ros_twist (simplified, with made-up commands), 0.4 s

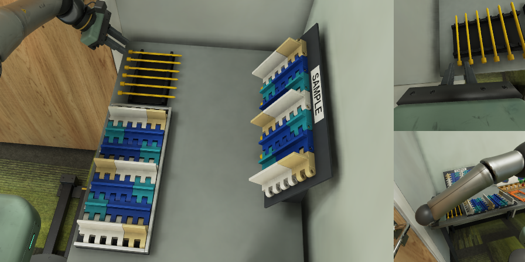R 272 671 870, 64 11 -77, 0 -99 -14, 22. Base. Camera 570 -123 1695, -5 53 -84, 99 10 0

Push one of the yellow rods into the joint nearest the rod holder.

twist: {linear: {x: -0.001, y: 0.006, z: 0.000}, angular: {x: 0.00, y: -0.02, z: 0.00}}
gripper: {position: 0.022}
cmd_vel: {linear: {x: 0.000, y: 0.000}, angular: {z: 0.000}}
